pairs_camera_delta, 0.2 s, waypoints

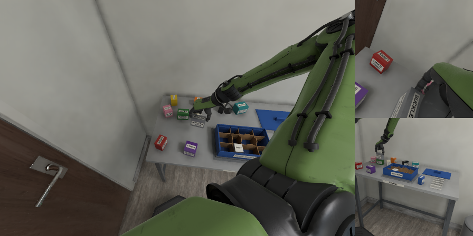R 112 -2 661, 0 62 79, -96 -23 18, 47, tips 15 5 124, 16 89 125, 6 44 67, -10 41 59. Base. Head -25 52. Camera 689, 0 -61 -79

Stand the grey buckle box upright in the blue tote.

position x=-1 y=-1 z=-1 grip=-15 thumb thumb_x=+0 thumb_y=+6 thumb_z=+0 index index_x=-1 index_y=-6 index_z=+1 middle middle_x=+0 middle_y=+0 middle_z=+0 ring ring_x=+0 ring_y=+0 ring_z=+1 | base forward=+0 left=+0 turn_left=+0.0
